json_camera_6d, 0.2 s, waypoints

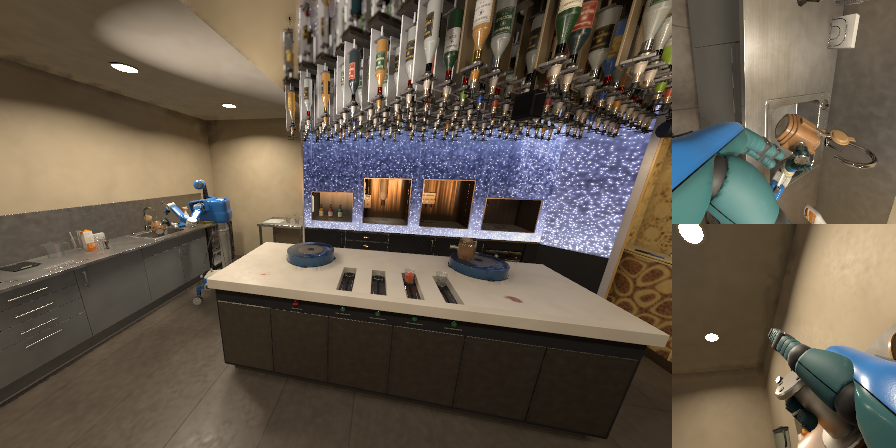R -2283 -9 2826, 26 23 -94, -60 -72 -34, 0, tips 73 91 79, 22 48 89, 5 41 84. L -2030 -189 2572, -56 -39 73, 43 -89 -14, 96, tips 15 12 123, 21 -106 124, 4 -106 125. Base. Camera 1786, 2 -97 -24
{"right": {"position": [-2.283, -0.009, 2.826], "rotation": [0.752, -0.657, 0.051, -0.604, -0.719, -0.343], "gripper": 0.000, "thumb": [0.073, 0.091, 0.079], "index": [0.022, 0.048, 0.089], "middle": [0.005, 0.041, 0.084]}, "left": {"position": [-2.030, -0.189, 2.572], "rotation": [-0.704, -0.234, -0.670, 0.432, -0.890, -0.143], "gripper": 0.096, "thumb": [0.015, 0.012, 0.123], "index": [0.021, -0.106, 0.124], "middle": [0.004, -0.106, 0.125]}, "base": [0.000, 0.000, 0.000]}

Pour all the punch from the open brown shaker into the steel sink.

{"right": {"position": [-2.304, -0.028, 2.830], "rotation": [0.707, -0.700, 0.104, -0.658, -0.704, -0.266], "gripper": 0.000, "thumb": [0.065, 0.096, 0.080], "index": [0.022, 0.047, 0.084], "middle": [0.005, 0.040, 0.078]}, "left": {"position": [-2.029, -0.190, 2.572], "rotation": [-0.704, -0.235, -0.670, 0.433, -0.890, -0.142], "gripper": 0.096, "thumb": [0.015, 0.012, 0.123], "index": [0.021, -0.106, 0.124], "middle": [0.004, -0.106, 0.125]}, "base": [0.000, 0.000, 0.000]}
